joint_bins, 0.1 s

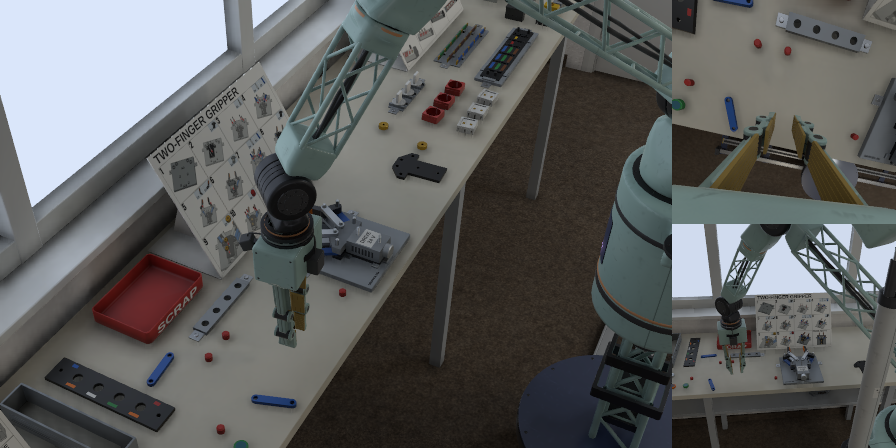R joints -45 51 100 -2 31 41, 595 565 874, 0 -2 -100, 10 -99 2, 34. Torso joints 192. Base. Camera -1 1554 2105, 35 -68 -65, -89 -46 0

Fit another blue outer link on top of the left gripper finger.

123 132 119 128 134 124 50 128 128 128 128
